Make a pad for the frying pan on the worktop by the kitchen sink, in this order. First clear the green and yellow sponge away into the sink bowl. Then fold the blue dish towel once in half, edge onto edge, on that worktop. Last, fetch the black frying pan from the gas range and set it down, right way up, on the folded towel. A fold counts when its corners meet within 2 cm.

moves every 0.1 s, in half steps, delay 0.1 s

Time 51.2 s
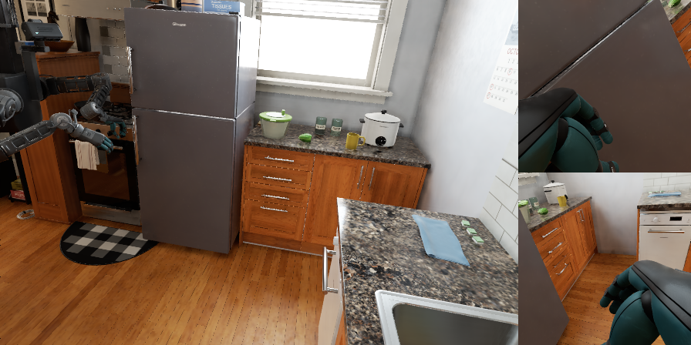C523 R325639620506578562599505485052t515513625i521580625m504580625r488580622e236630531 L313648696514597522449526418023t514472624i521435626m504434625r487434622e271586749

B496502530
B494503538
B493503547
B492504554
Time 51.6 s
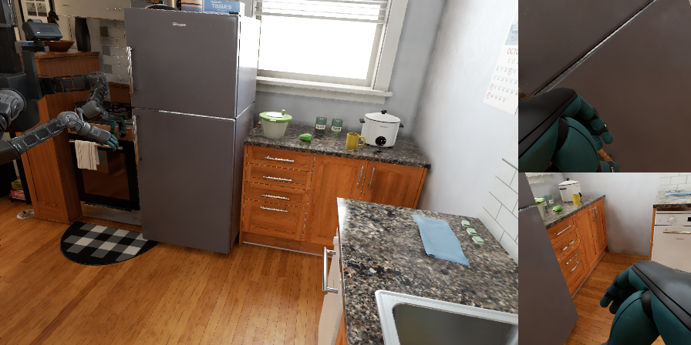C523 R326640633499578562600505495052t515513625i521580625m504580625r488580622e247630536 L307648708511597523458526413023t514472624i521435626m504434625r487434622e259585756

B492505561
B491506567
B490507573
B490508578
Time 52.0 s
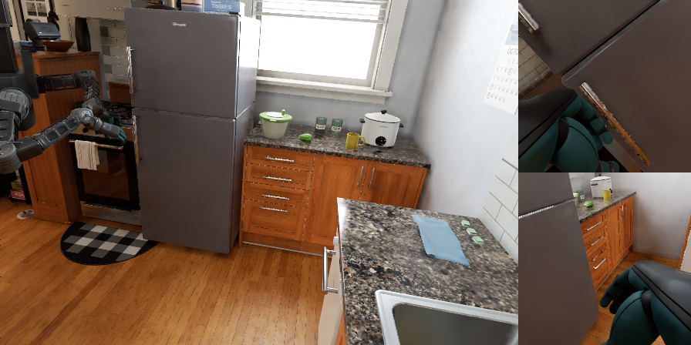C523 R325640659488578561599505514052t515513625i521580625m504580625r488580622e265629549 L292648729507597525475526407023t514472624i521435626m504434625r487434622e236586767

B489509582
B489510585
B490511587
B491512588
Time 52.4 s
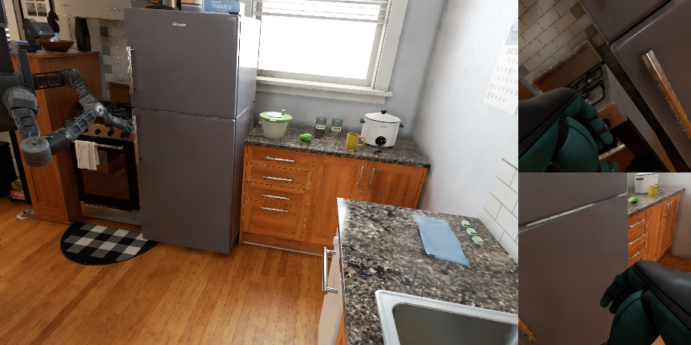C523 R314640696472578555592505540052t515513625i521580625m504580625r488580622e284629571 L264648754500597526500526403023t514472624i521435626m504434625r487434622e204586776

B491513588
B492513587
B493513585
B494513583
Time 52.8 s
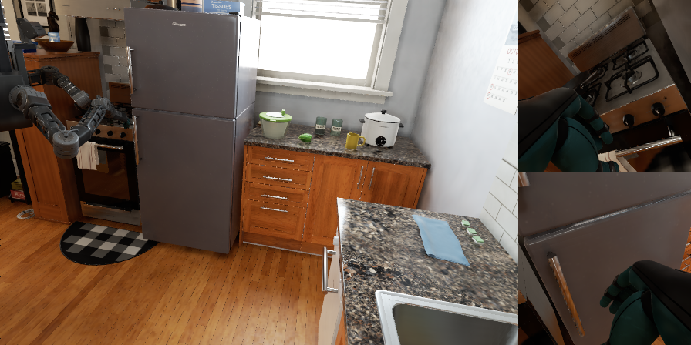C523 R299640724461578548581505559052t515513625i521580625m504580625r488580622e298629599 L237648770494597525521526406023t514472624i521435626m504434625r487434622e170586778

B495512579
B496512574
B497511569
B498510563
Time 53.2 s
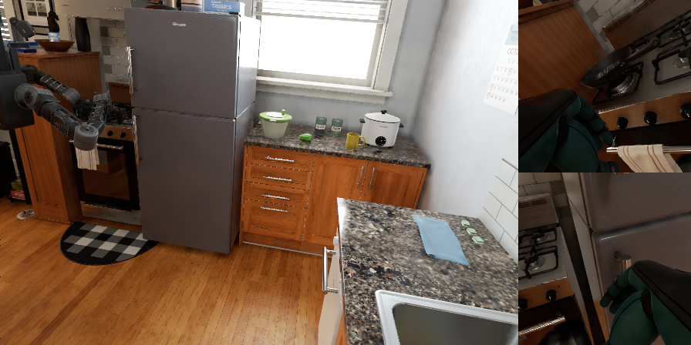C523 R279640749451578539567505574052t515513625i521580625m504580625r488580622e304629626 L209648781489597524541526412023t514472624i521435626m504434625r487434622e141586775

B499508556
B499507548
B499506540
B500505532
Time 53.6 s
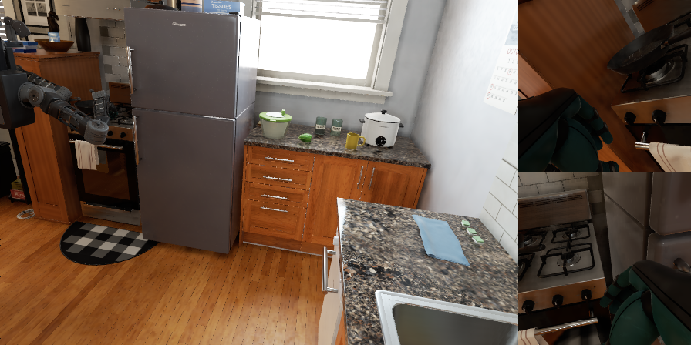C523 R261640765446578531554505584052t515513625i521580625m504580625r488580622e306629646 L187648785486597522554526420023t514472624i521435626m504434625r487434622e123586769

B500504523
B500502514
hold
hold
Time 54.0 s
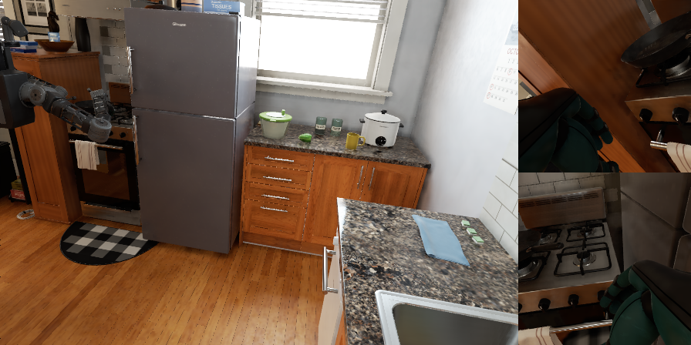C523 R257640768445578529552505586052t515513625i521580625m504580625r488580622e305630652 L182648786485597521556526422023t514472624i521435626m504434625r487434622e117586767

hold
hold
hold
hold
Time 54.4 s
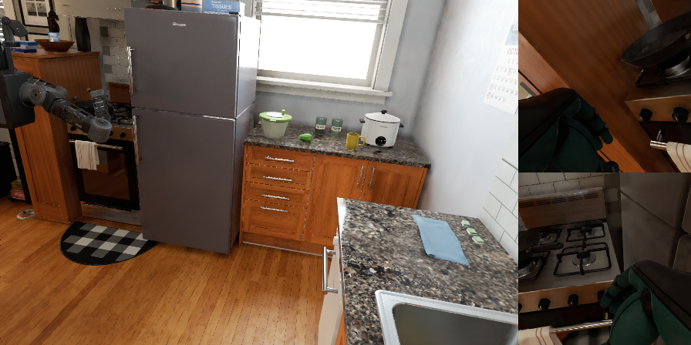C523 R257640768445578529552505586052t515513625i521580625m504580625r488580622e305630652 L183648786485597521556526422023t514472624i521435626m504434625r487434622e117586767

R489498529
R477496556e533446567
R479494570e522466579
R484496565e492528577
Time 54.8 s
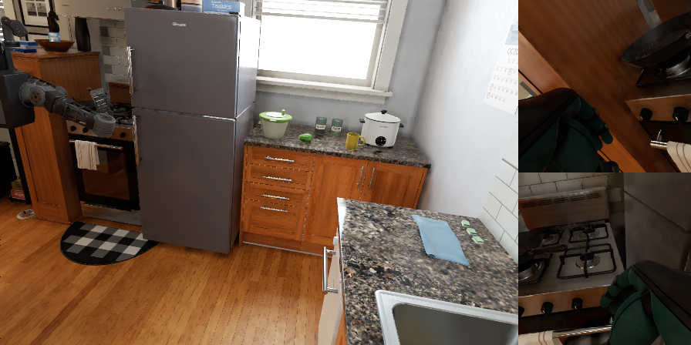C523 R254639777445579529551505586052t515513625i521580625m504580625r488580622e309623663 L183648786485597521556526422023t514472624i521435626m504434625r487434622e117585767

R478498560e470566580
R470496569
R468492587
R465492598
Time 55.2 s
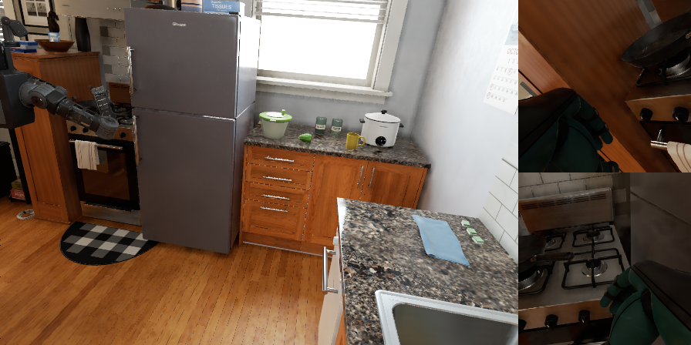C523 R249638791445578529551505586052t515513625i521580625m504580625r488580622e303635681 L183648786485597521556526422023t514472624i521435626m504434625r487434622e117585767

R462494601
R460494602
R462494601
R462494601
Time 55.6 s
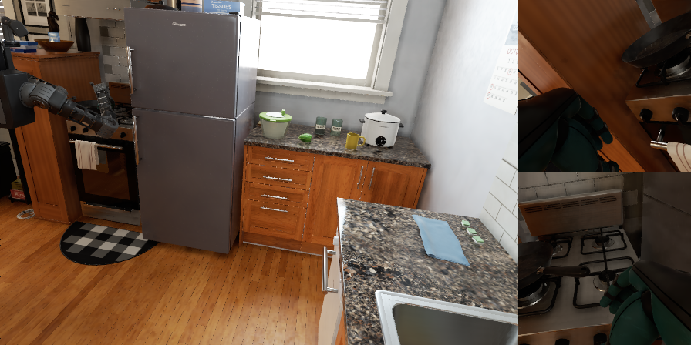C523 R240637814445579528551505586052t515513625i521580625m504580625r488580622e291639703 L183648786485597521556526422023t514472624i521435626m504434625r487434622e117586767

R464494601501500502500
R464494601
R464494601
R466494596
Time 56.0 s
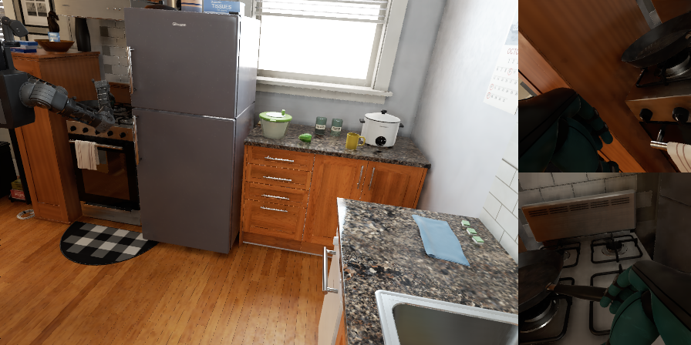C523 R233635832444578527550506586052t515513625i521580625m504580625r488580622e279636720 L183648786485597521556526422023t514472624i521435626m504434625r487434622e117586767

R471496583
R480498559
R492500528
hold
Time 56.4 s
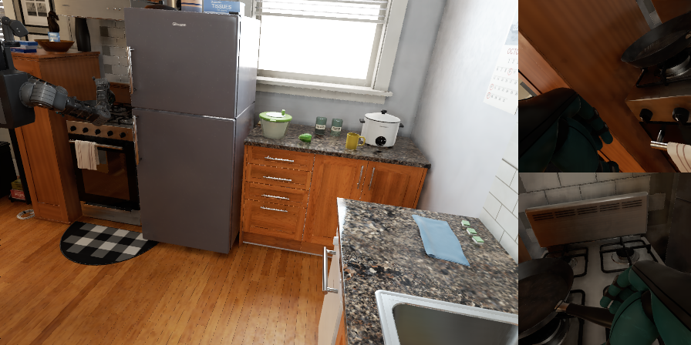C523 R228634845444578528550505586052t515513625i521580625m504580625r488580622e270631729 L183648786485597521556526422023t514472624i521435626m504434625r487434622e117585767

hold
hold
hold
R486512528
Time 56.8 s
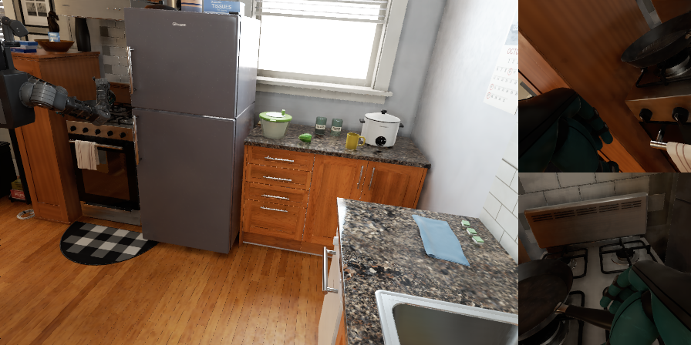C523 R228635845444578528551505586052t515513625i521580625m504580625r488580622e270632729 L183648786485597521556526422023t514472624i521435626m504434625r487434622e117586767

R472524554
R458532575
R456536582
R458542577
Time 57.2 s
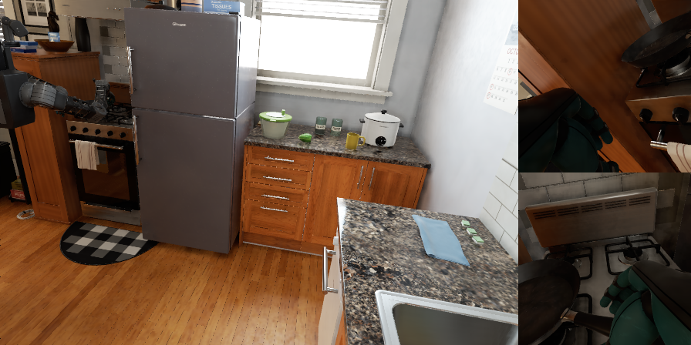C523 R220642860444578528550506586052t515513625i521580625m504580625r488580622e258626737 L183648786485597521556526422023t514472624i521435626m504434625r487434622e117586767

R463550565
R471556546
R478560530t500502500r500498500
R487554517t500510499i500495500m500497500
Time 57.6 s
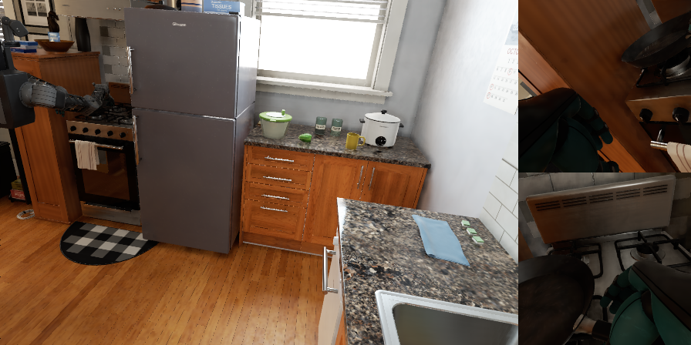C523 R215653868444578528550506586051t515514625i521580625m504580625r488579622e245620743 L183648786485597521556526422023t514472624i521435626m504434625r487434622e117586767

R492544509t500503500i500497500
R496534506t500513498i500493499m500496499
R501528502t500497500i500501500m500499500
R500516500i500501500
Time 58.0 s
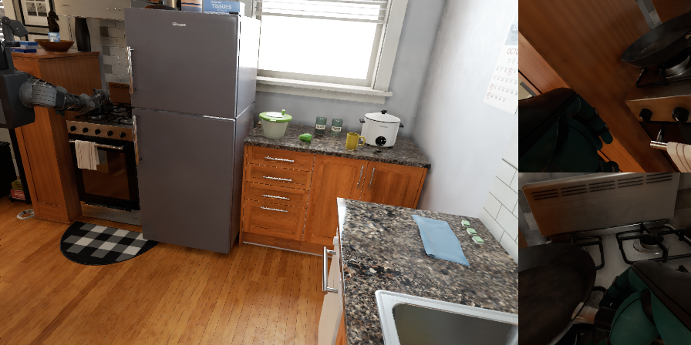C523 R214659869444578528551505586040t515521624i521576625m504577625r488578622e241619744 L183648786485597521556526422023t514472624i521435626m504434625r487434622e117586767

hold
hold
hold
Rt500505500i500495500m500495500r500495500
hold
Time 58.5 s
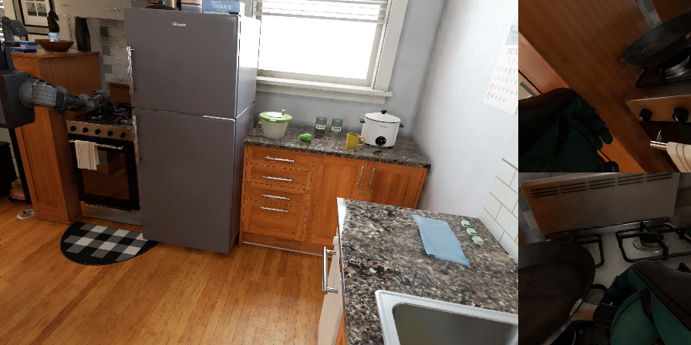C523 R214660869445578528551505586044t515517624i521576625m504576625r488577622e241619744 L183648786485597521556526422023t514472624i521435626m504434625r487434622e117586767

Rm500495500r500494500
Rt500504500i500496500m500495500r500494500
Ri500496500m500495500r500494500
Rt500503500i500496500m500495500r500494500
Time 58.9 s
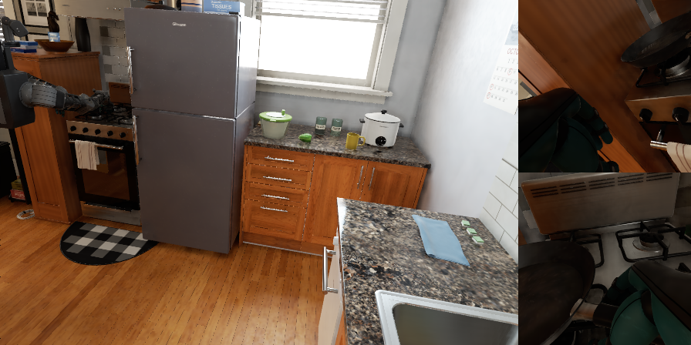C523 R214660869445578528551505586031t515523624i521570625m504569625r488569622e241619744 L183648786485597521556526422023t514472624i521435626m504434625r487434622e117586767

Rt500504500i500496500m500495500r500494500
Ri500496500m500495500r500494500
Rt500504500i500496500m500495500r500494500
Rt500504500i500496500m500495500r500494500
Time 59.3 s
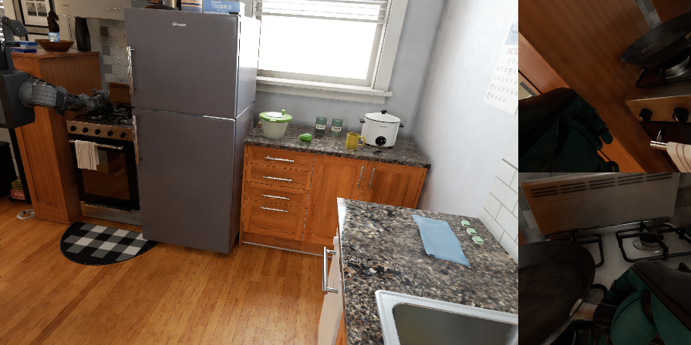C523 R214660869445578528551505586022t516527624i521565625m504563625r488562622e241619744 L183648786485597521556526422023t514472624i521435626m504434625r487434622e117586767

Rt499504500i500496500m500495500r500494500
Rt499504500i500496500m500495500r500494500
Rt500504500i500495500m500495500r500494499
Rt500504500i500495500m500495500r500495499
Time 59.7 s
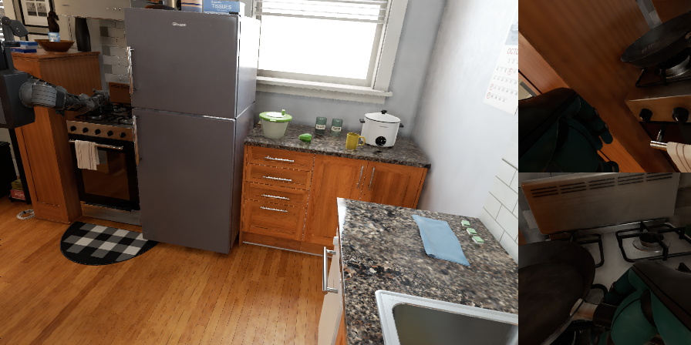C523 R214660869445578528551505586010t515532624i521559625m504556626r488553622e241619744 L183648786485597521556526422023t514472624i521435626m504434625r487434622e117586767

Rt500505500i500495500m500495500
Rt500505500i500495500m500496500
Rt500505500i500495500
Rt501506498i500496499m500498499r500497500
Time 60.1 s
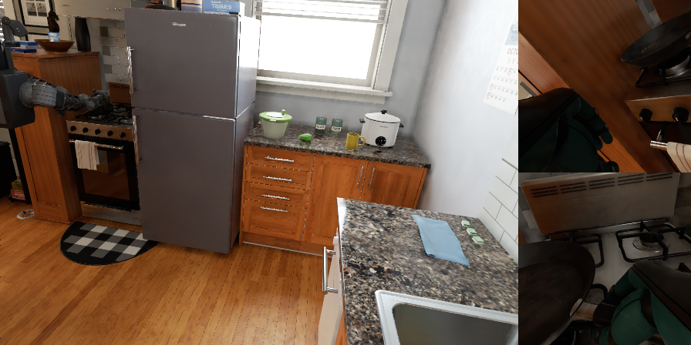C523 R214660869445578528551505586003t515535625i521556626m504551626r488551621e241619744 L183648786485597521556526422023t514472624i521435626m504434625r487434622e117586767

Rt502519493i499489495m500495497
Rt504531485i498481491m501492495
R500496500t505535481i498479489m501491495
R501480502i500480490m501493496
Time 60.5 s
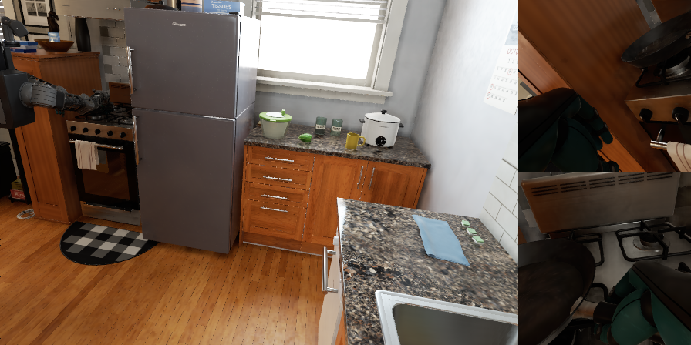C523 R214660869445579527550506586000t516542622i519552624m505546623r488548621e240619744 L182648786485597521556526422023t514472624i521435626m504434625r487434622e117586767

R501462504t504531483i500480489
R500446506
R498440507
R499438504
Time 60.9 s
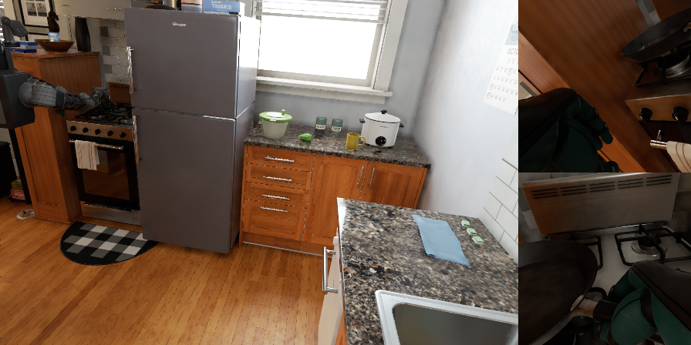C523 R214653869446580526551506586000t517542622i521552624m506545622r488548621e241617745 L183648786485597521556526422023t514472624i521435626m504434625r487434622e117585767

R501446502507500508500
R501464504
hold
R499496504506500506500
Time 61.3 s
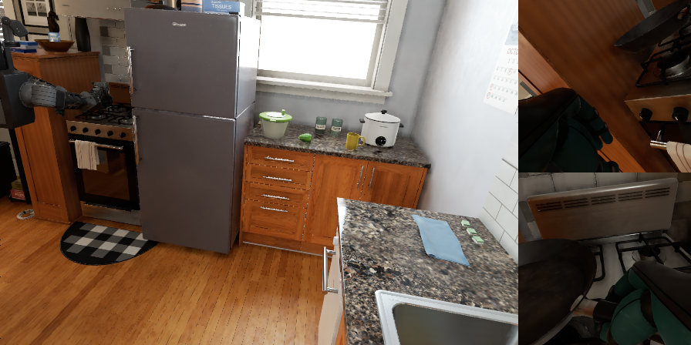C523 R214646869446579527551506586000t517542622i521552624m506545622r488548621e243616745 L183648786485597521556526422023t514472624i521435626m504434625r487434622e117585767

hold
R502494499509500508500e518512496
R518494477509498508500
R536492450t502530484e581568465
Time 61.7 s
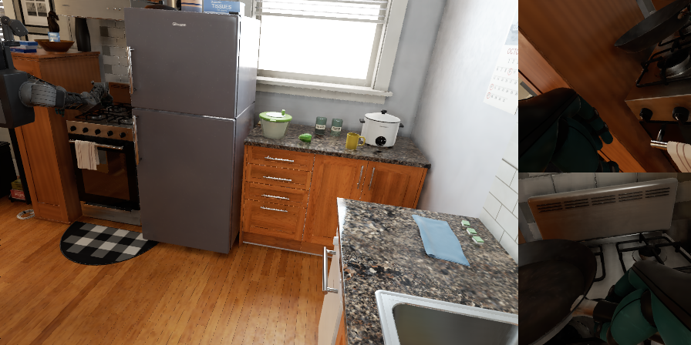C523 R215646867445579528551505586000t517543622i521552624m506545622r488548621e246618743 L182648786485597521556526422023t514472624i521435626m504434625r487434622e117584767

R549496425506496504500e599584450
R553494413506494504500e599574442
R554492410e594562435
R557490411506494506500
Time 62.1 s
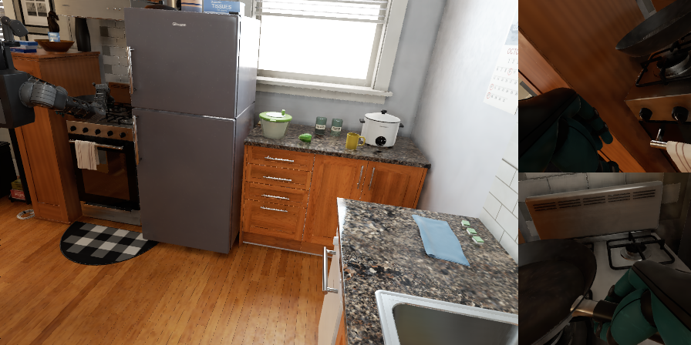C523 R225646851445579527549504587000t517542622i521552624m506545622r488548621e265632731 L183648786485597521556526422023t514472624i521435626m504434625r487434622e117585767

R556492410
R554492408506494504500
R551494407
R549494408
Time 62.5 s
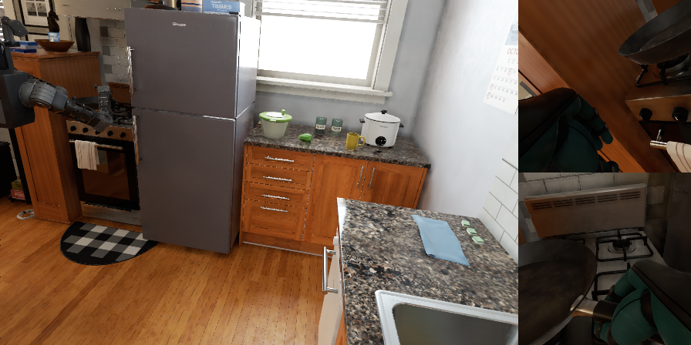C523 R237646830445579526546503589000t517542622i521552624m506545622r488548621e280639716 L183648786485597521556526422023t514472624i521435626m504434625r487434622e117585767

R549496406504498507500
R546496404t501530484
R546496404504496507500
R546496404e562484401
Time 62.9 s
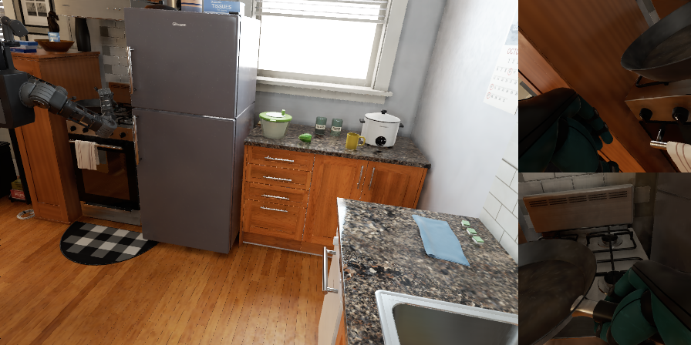C523 R245646812445579526545503589000t516542622i521552624m506545622r488548621e293640698 L183648786485597521556526422023t514472624i521435626m504434625r487434622e117585767

R547496406e561472398
R547496406
R547496406504498507500
R547498406
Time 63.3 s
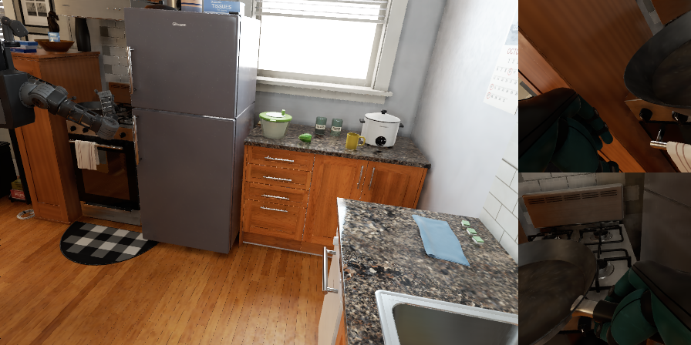C523 R255646790444579525544503590000t516542622i521552624m506545622r488548621e304633677 L182648786485597521556526422023t514472624i521435626m504434625r487434622e117586767

R537496422
R529496442e531410429
R522494457504498507500e520424445
R518494460e504466448
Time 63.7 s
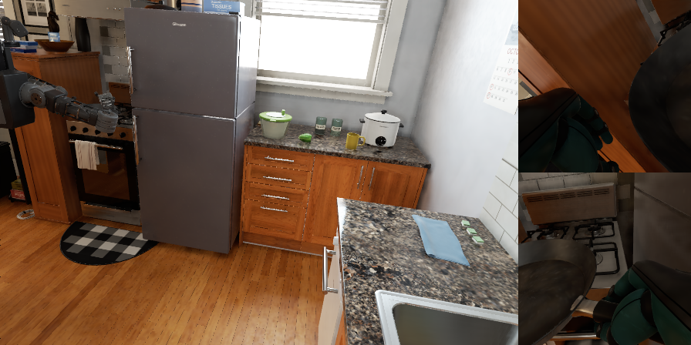C523 R260647779444579525544503590000t516542622i521552624m506545622r488548621e312616661 L182648786485597521556526422023t514472624i521435626m504434625r487434622e117586767

R520496451506498506500t500529484e477538438
R531498435506498506500e453586417
R542496418e435598401
R547496408e426582398
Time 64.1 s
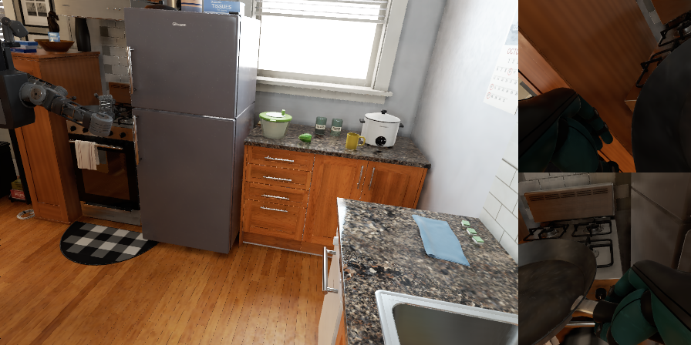C523 R267647764443579524543503590000t516542622i521552624m506545622r488548621e306626645 L182648786485597521556526422023t514472624i521435626m504434625r487434622e117586767

R549496406e419566403
R548496404504498505500e415552408
R545496407e416540418
R541498415e422530431
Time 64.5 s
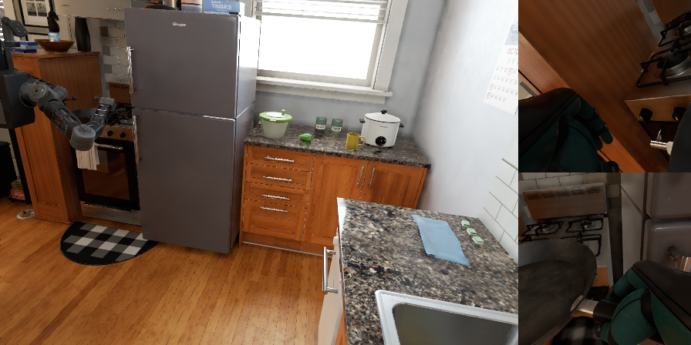C523 R275647746444579523542503591000t516542622i521552624m506545622r488548621e291635626 L182648786485597521556526422023t514472624i521435626m504434625r487434622e117585767

R533496434506498506500e437522449
R518496465e463514477
Re484512497
hold
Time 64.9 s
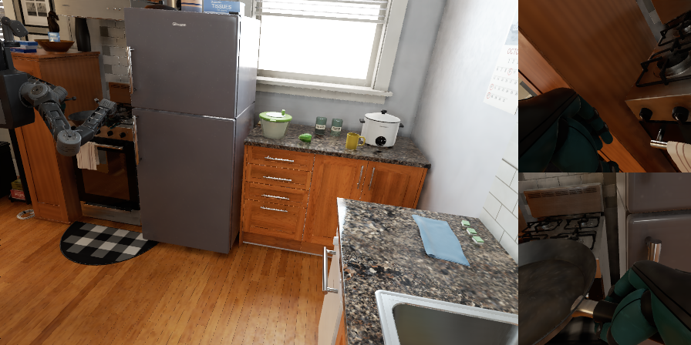C523 R279647737444579523541503591000t516542622i521552624m506545622r488548621e283637619 L182648786485597521556526422023t514472624i521435626m504434625r487434622e117586767

hold
hold
R502496499
R502496499505500509500 B500499497
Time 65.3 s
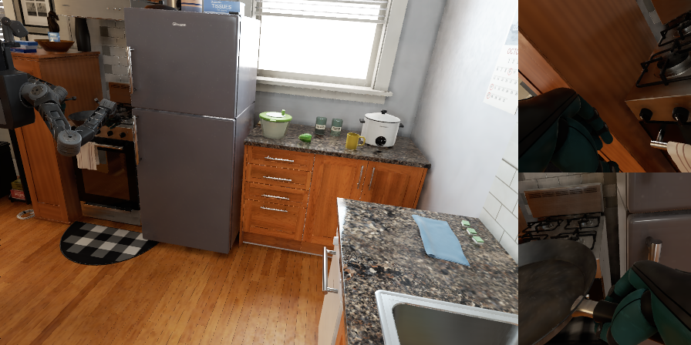C523 R279647737444579523541503591000t516542622i521552624m506545622r488548621e283638619 L183648786485597521556526422023t514472624i521435626m504434625r487434622e117586767

B500498490
Rt499529485i498479489 B500497480
B500496471
B500494462
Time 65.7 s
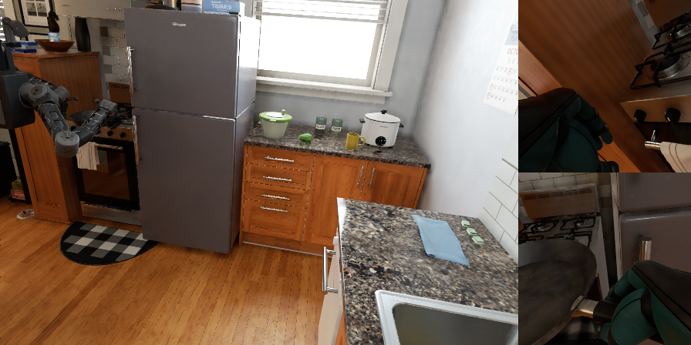C523 R284647730444579527547503588000t516542622i521551624m506545622r488548621e282638613 L191648785486597522551526418023t514472624i521435626m504434625r487434622e123586769

B500493454
B500492446
B501490439
B502489432
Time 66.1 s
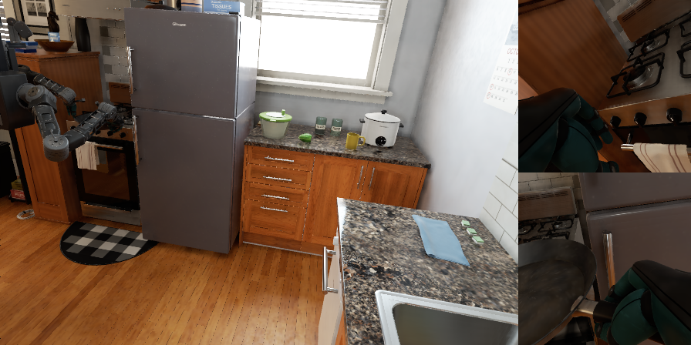C523 R296647711449579535560503580000t516542622i521551624m506545622r488548621e276638597 L213648780490597524538526411023t514472624i521435626m504434625r487434622e142586775

B502488426
R503496501504500505500 B502487422
B504486418
B505486415
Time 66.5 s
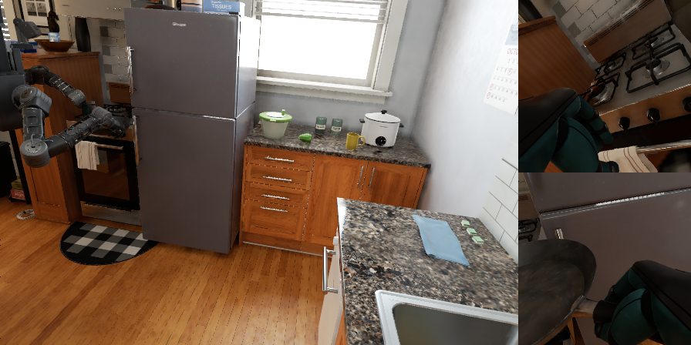C523 R308648686457579544575503566000t516542622i521551624m506545622r488548621e264638576 L239648769494597525520526406023t514472624i521435626m504434625r487434622e172586778

R503494503506500506500 B506486413
B507486412
B508486412
R500496500506500504500 B508487413
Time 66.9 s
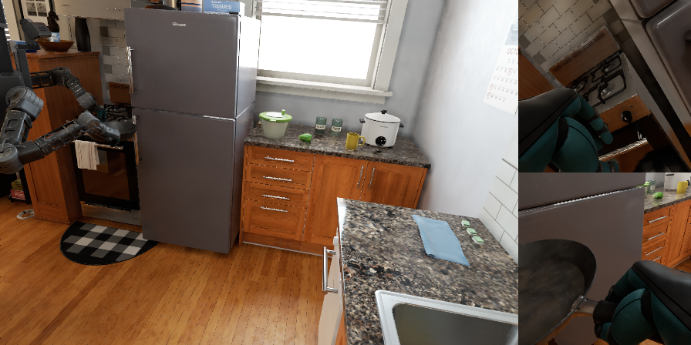C523 R316647649471579554590504543000t516542622i521551624m506545622r488548621e246638557 L273648748502597526493526404023t514472624i521435626m504434625r487434622e206586776

R500496500 B508488415
R500496500506498504500 B509489418
B509490422
Rt498529485 B509492427
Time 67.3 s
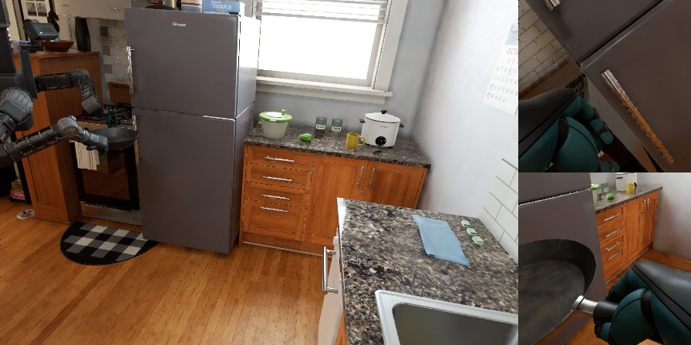C523 R315647622481579559597505524000t516542622i521551624m506545622r488548621e226637544 L293648728507597525474526407023t514472624i521435626m504434625r487434622e238586767

R503496501507500502500 B509493432
B508494439
B507495446
R502496499506500500500 B506496454
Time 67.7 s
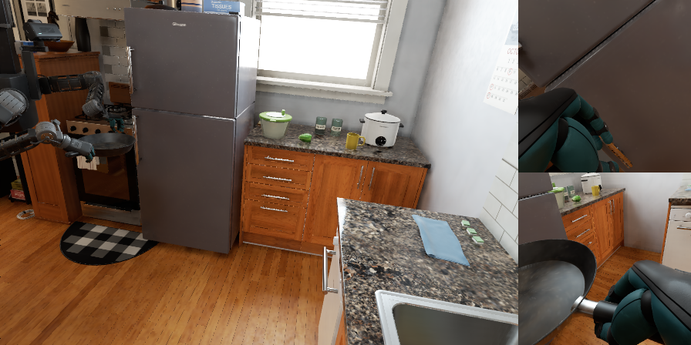C523 R309647598493579561600505505000t516542622i521551624m506545622r488548621e209637539 L308648706512597523456526414023t514472624i521435626m504434625r487434622e259586756

B505497463
B504498472
B503499480
B501499489
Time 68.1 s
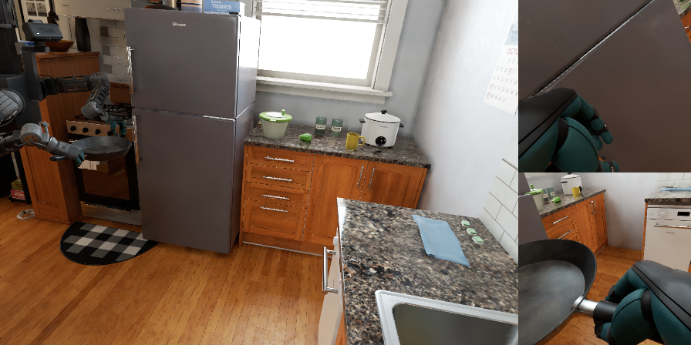C523 R306647590497579561600506498000t516542622i521551624m506545622r488548621e200637538 L313648698513597522450526417023t514472624i521435626m504434625r487434622e269586750

R500496500509500497500 B501499497
R499496498509500495500 B503499500
B507497499
B510495498
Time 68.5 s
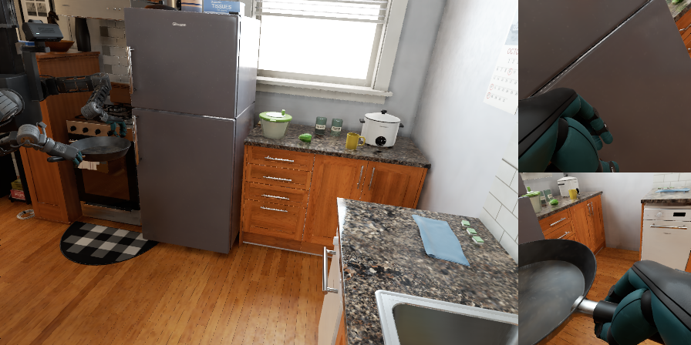C523 R306648589498579562600504497000t516542622i521551624m506545622r488548621e200638538 L314648697513597522450526418023t514472624i521435626m504434625r487434622e271586749

R503494497508500497500 B514494497
B517493497
B520491496
B523489495
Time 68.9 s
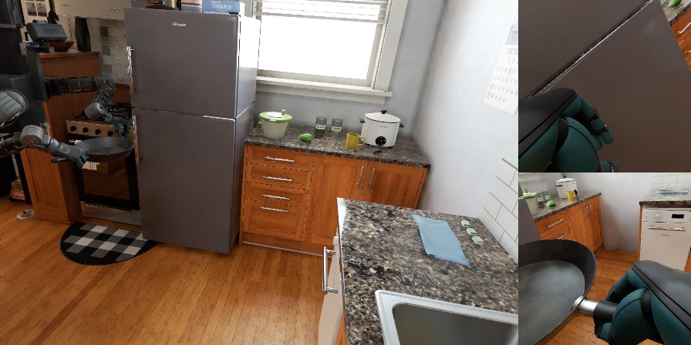C523 R314648587499579562600504496000t516542622i521551624m506545622r488548621e205638537 L323648694514597522449526418023t514472624i521435626m504434625r487434622e279586748

R503494497508500497500 B527488494
B530487494
Rt497528485 B534485494
B537484493
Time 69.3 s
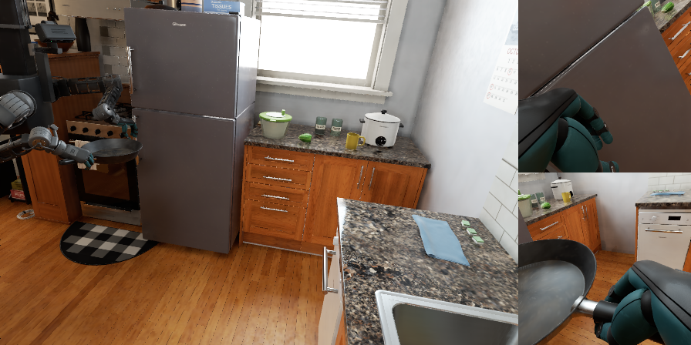C523 R326648582500579562600504494000t516542622i521551624m506545622r488548621e216638535 L337648689514597522447526419023t514472624i521435626m504434625r487434622e293586744

B540483492
B542482492
B545481491
B548481491
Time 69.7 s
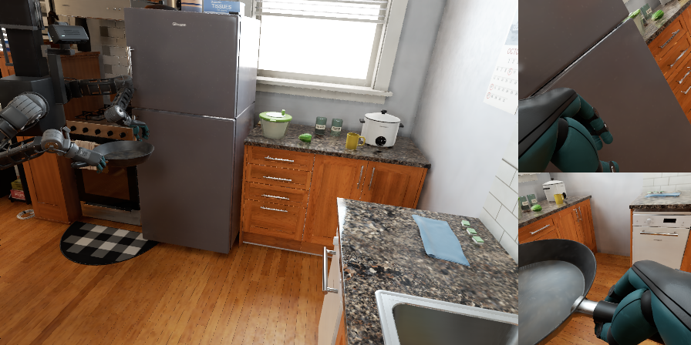C523 R341647577502579562600504492000t515542622i521551624m506545622r488548621e231638531 L354648684515597522446526420023t514472624i521435626m504434625r487434622e313586739

B552480490
B554479490
B557478489
B559478489
